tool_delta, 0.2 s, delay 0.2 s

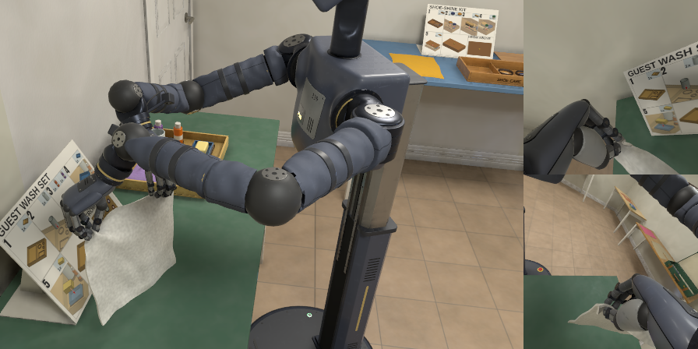R -188 663 947, 1 100 0, 70 0 -71, 2, tips 17 49 123, 21 65 125, 4 66 125, -12 63 122, -28 63 110. L -317 664 788, 0 100 1, 93 -1 36, 0, tips 14 -31 124, 24 -44 123, 4 -45 125, -12 -47 122, -28 -49 109. Base. Camera 975, 4 54 84, 100 -6 0

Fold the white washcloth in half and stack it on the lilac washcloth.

R506498500500500500498t501517492i499489497m500496499r500499500l500500500 L503502498501499501500t504476491i495508496m500504498r500499500l500500500 B452504398
